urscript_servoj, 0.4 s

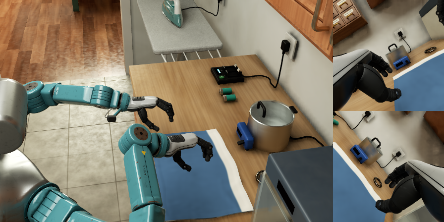R joints 46 103 10 133 62 -94 64, 481 -464 1035, 29 -34 -89, 77 -47 43, 44, tips 15 17 124, 21 76 125, 4 76 125. L joints 117 -6 -78 74 -129 40 -122, 609 -257 1000, 23 -55 -80, -64 54 -55, 43, tips 15 -18 124, 21 -76 125, 4 -76 125. Torso joints 97. Camera -229 -841 1806, 66 45 -59, 56 -83 0
servoj([0.8083, 1.7938, 0.1822, 2.3200, 1.0839, -1.6367, 1.1245]) # right
rq_move(138) # right
set_thumb([0.015, 0.017, 0.124]) # right
set_index([0.021, 0.076, 0.125]) # right
set_middle([0.004, 0.076, 0.125]) # right
servoj([2.0502, -0.1075, -1.3692, 1.2857, -2.2443, 0.7046, -2.1341]) # left
rq_move(140) # left
set_thumb([0.015, -0.018, 0.124]) # left
set_index([0.021, -0.076, 0.125]) # left
set_middle([0.004, -0.076, 0.125]) # left
set_torso([0.097])

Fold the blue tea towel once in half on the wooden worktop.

servoj([1.1159, 1.9614, -0.2229, 2.3496, 1.1062, -1.4786, 1.2027]) # right
rq_move(137) # right
set_index([0.021, 0.077, 0.125]) # right
servoj([2.0495, -0.1079, -1.3696, 1.2846, -2.2444, 0.7043, -2.1345]) # left
rq_move(139) # left
set_thumb([0.016, -0.018, 0.124]) # left
